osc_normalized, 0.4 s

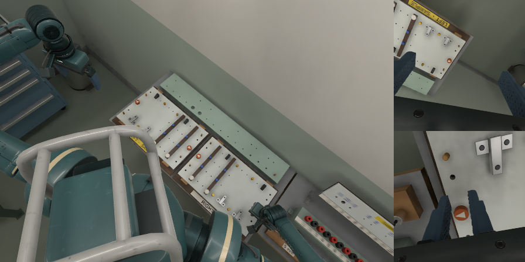R 233 -412 41, 1 -1 -100, 32 95 -1, 24. L 339 362 445, 0 0 -100, 0 100 0, 110. Base. Camera 67 -100 1047, 40 8 -91, 39 -92 9

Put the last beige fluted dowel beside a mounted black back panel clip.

[0.563, -0.105, 0.000, 0.002, 0.002, -0.007, 0.56, 0.000, 0.000, 0.000, 0.000, 0.000, 0.000, -1.00, 0.000, 0.000, 0.000]
